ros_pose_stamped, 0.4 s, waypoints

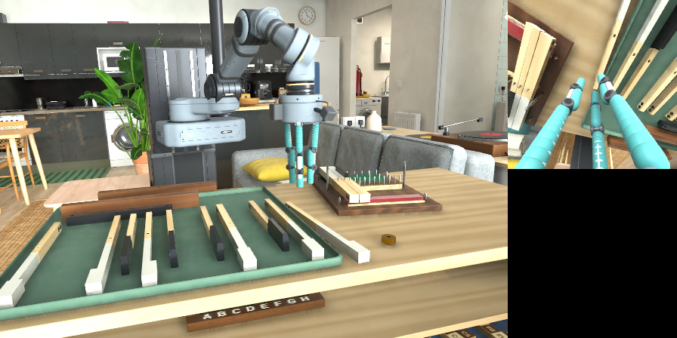R 650 109 85, 0 0 -100, 80 -60 0, 32. Base. Camera 1402 -346 303, -89 40 -21, 41 91 -4
pose: {position: {x: 0.6499, y: 0.1087, z: 0.0852}, orientation: {x: 0.893, y: 0.450, z: -0.002, w: 0.001}}
gripper: {position: 0.0323}
base: {forward: 0.0000, left: 0.0000, turn_left: 0.000}

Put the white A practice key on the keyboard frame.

pose: {position: {x: 0.6563, y: 0.0831, z: 0.0838}, orientation: {x: 0.972, y: 0.237, z: -0.002, w: 0.000}}
gripper: {position: 0.0318}
